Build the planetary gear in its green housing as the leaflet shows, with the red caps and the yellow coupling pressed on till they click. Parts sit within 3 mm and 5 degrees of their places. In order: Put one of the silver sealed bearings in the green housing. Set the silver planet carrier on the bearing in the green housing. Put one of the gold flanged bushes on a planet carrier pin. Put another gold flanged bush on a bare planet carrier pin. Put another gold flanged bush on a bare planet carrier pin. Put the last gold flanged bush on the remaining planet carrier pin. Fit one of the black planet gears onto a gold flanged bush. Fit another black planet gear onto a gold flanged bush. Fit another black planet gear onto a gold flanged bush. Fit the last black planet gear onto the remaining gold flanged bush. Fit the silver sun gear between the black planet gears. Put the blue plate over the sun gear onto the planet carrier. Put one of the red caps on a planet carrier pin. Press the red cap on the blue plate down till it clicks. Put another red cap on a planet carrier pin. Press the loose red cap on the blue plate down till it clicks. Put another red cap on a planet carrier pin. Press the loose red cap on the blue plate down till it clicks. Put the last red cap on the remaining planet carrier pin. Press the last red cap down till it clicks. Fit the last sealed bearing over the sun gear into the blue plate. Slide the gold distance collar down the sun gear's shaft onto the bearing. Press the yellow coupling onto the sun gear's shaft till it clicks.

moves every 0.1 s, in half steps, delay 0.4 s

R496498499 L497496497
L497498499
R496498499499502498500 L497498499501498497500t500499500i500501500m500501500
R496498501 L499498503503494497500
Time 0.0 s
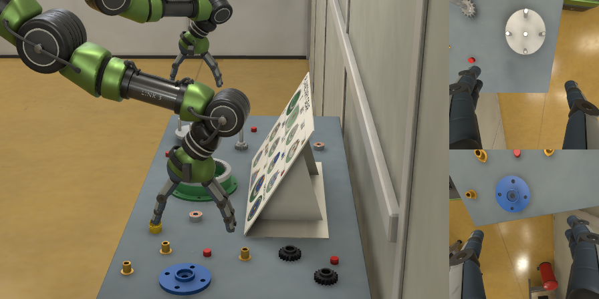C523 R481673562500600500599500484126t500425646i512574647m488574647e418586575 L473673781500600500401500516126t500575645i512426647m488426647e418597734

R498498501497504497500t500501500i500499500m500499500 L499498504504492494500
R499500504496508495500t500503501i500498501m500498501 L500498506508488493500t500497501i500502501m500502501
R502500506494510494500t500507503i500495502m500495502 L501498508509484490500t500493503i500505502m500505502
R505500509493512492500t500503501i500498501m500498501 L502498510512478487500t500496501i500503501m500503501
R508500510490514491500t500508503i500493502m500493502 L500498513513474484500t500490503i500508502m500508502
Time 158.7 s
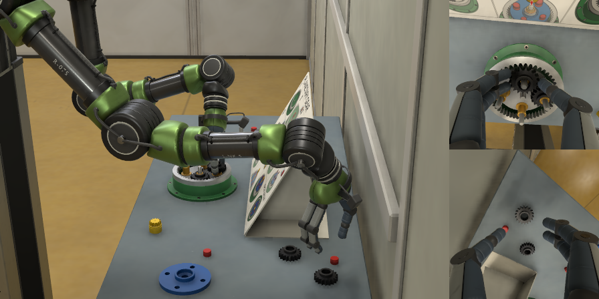C523 R548689572500600500419500441058t500462646i512537647m488537647e451635589 L490698684500600500491500400042t500531646i512472647m488472647e408661718

Li500497500
hold
hold
hold
L498490501
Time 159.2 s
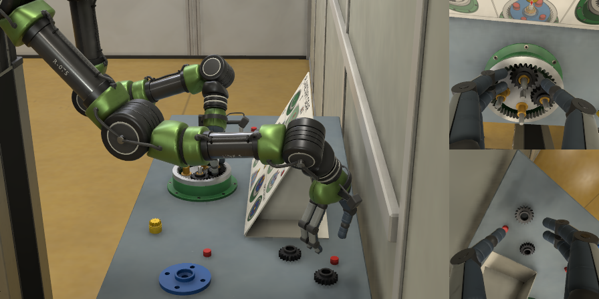C523 R548689572500600500419500441058t500462646i512537647m488537647e451635589 L490698684500600500491500400053t500536645i512466647m488466647e408661718

L498480501
L500466500
L499456503
L498450507500498500500
L499452515500494500500t500499500i500501500m500501500
L501460525500492500500
L503472533500488500500
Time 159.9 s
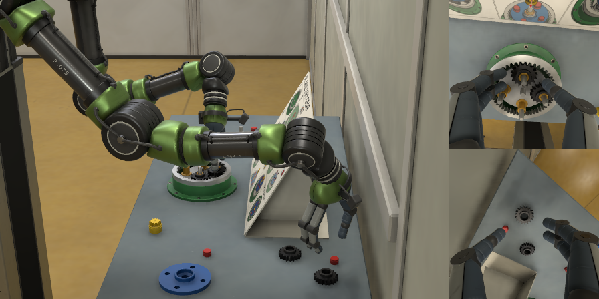C523 R548689572500600500419500441058t500462646i512537647m488537647e451635589 L490694684500600500491500400055t500537645i512465647m488465647e409661718

L504482539500486500500t500496500i500503500m500503500
L505490543500486500500t500498500i500502500m500502500
L505494549500484500500t500496500i500503500m500503500
L507494555500482500500t500498500
L507496566500478500500t500497500i500503500m500503500
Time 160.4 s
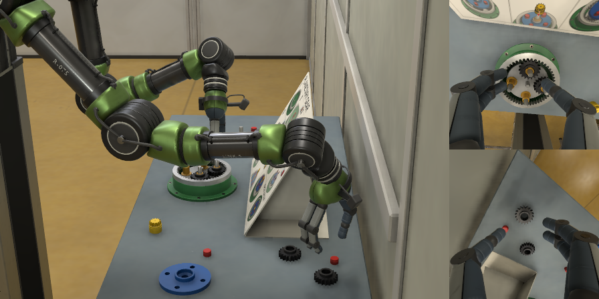C523 R548689572500600500419500441058t500462646i512537647m488537647e451635589 L490687689500600500497500400053t500535645i512466647m488466647e410661718

L507496576500474500500i500503500m500503500
L507496583500472500500t500497499
L507496585502472499500t500497500i500503500m500503500
L509496584502472499500t500497499
L512496581502474499500t500498501i500503500m500503500
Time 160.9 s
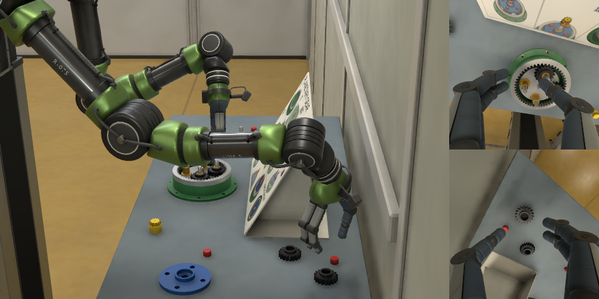C523 R548689572500600500419500441058t500462646i512537647m488537647e451635589 L492686700500600500510500401045t500531646i512469647m488469647e409661718

L515496577503474501500t500498500
L517498575504474501500t500495499i500505499m500505499
L520498572505474502500t500499500i500502500m500501500
L523498570507476502500t500496499i500504499m500504499
L529496568508476504500t500500501i500501500m500501500
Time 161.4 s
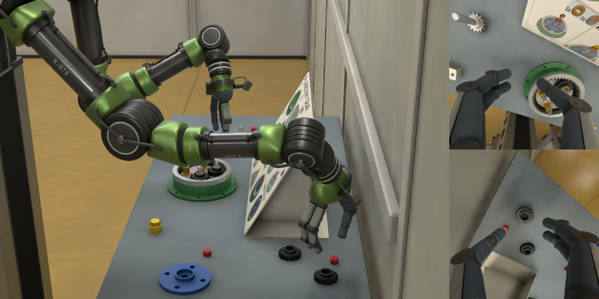C523 R548689572500600500419500441058t500462646i512537647m488537647e451635589 L494685716500600500528500404038t500528645i512473647m488473647e410661719

L531498567510478505500t500496499i500503499m500503499
L532500565510478505500t500500501i500500501m500500501
L530500559510480505500t500496499i500503500m500503500
L528500554510482503500t500500501i500500501m500499500
L523500547508484504500t500496499i500503499m500503499
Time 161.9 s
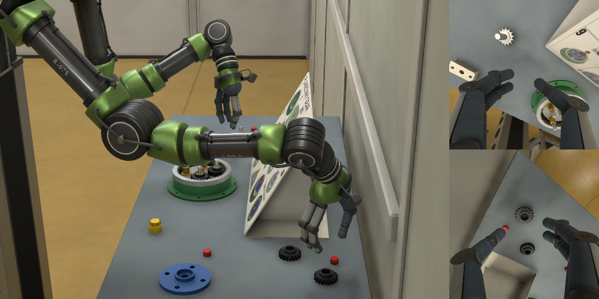C523 R548689572500600500419500441058t500462646i512537647m488537647e451635589 L500685730498600504544504410031t500524645i512476646m488476646e416661721

L521500539507486502500t500500501i500501500m500501500
L518504532505488502500t500496499i500504499m500504500
L515512524504490501500t500500501i500500501m500499500
L509520518t500501501m500500501
L503524509t500502501
